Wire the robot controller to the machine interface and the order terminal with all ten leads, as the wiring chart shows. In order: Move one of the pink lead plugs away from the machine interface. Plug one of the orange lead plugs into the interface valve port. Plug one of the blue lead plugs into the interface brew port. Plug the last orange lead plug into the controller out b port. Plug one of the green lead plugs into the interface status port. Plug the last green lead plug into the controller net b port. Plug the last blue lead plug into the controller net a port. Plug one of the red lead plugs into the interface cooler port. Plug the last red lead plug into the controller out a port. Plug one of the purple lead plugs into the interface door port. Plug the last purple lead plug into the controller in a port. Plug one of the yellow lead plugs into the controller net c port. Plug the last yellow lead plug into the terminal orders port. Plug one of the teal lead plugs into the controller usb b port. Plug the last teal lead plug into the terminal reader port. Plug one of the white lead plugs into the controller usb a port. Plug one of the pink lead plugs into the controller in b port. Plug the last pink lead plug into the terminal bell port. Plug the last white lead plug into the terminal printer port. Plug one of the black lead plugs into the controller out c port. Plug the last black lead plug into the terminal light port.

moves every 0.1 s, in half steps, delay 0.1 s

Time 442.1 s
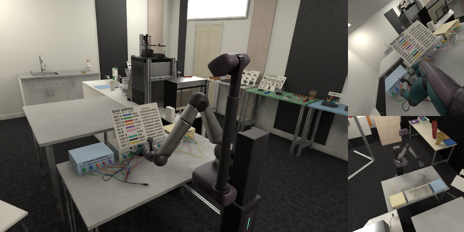C521 R442652532403521510511500599000t518535606i519556608m507545562r490543556l478542550e541571513

R489344510502468529500t501507496i502493495
R490344508499472526500t501508496i502491495
R487342509499476526500t500507497i501493496
R485344509497480525500t501508496i501491494
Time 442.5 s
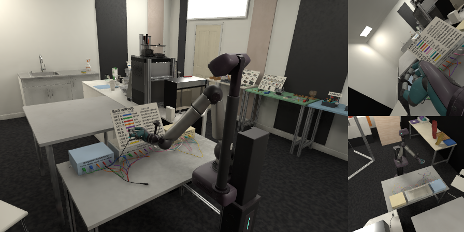C521 R439624533400504491491500600001t519535606i520556608m507545562r490543556l478542550e558565520

R488348508498482523500t501510495i501489493
R487348509496486522500t501512494i501488492
R486348511496488522500t502514493i501487491
R484348510497490521500t502515492i503486491
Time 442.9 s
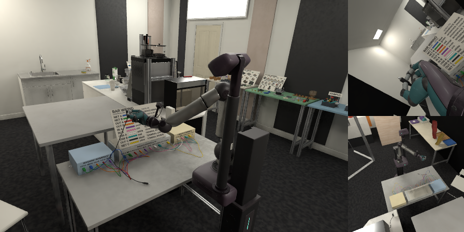C521 R436596535402489481481500598000t518535606i519556608m507545562r490543556l478542550e569563523

R486348507495490520500i502486490
R488348508496492518500t502514492
R491352509496494518500
R490354507496496518500
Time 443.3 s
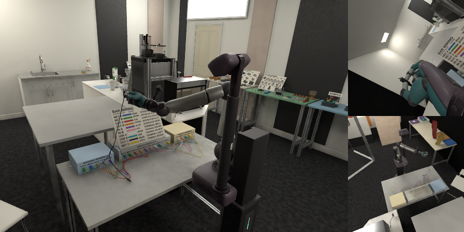C521 R433569536406477476475500597000t518535606i519556608m507545562r490543556l478542550e573562524

R491354505494496517500
R490360502495496515500
R491372500496498514500
R496396498497498512500
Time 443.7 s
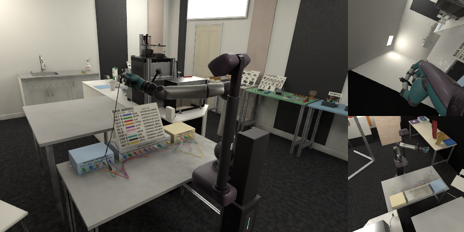C521 R430543537409467474473500596000t519535606i519556608m507545562r490543556l478542550e572563524

R501422498498500508500
R504452500499500506500
R506476501
hold
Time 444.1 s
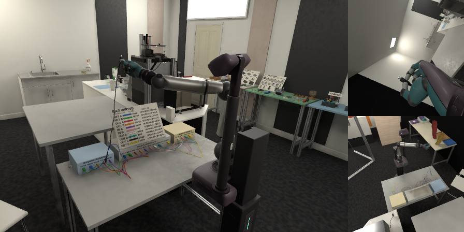C521 R430530536411463474472500596000t519535606i519556608m507545562r490543556l478542550e570563524

hold
hold
hold
hold
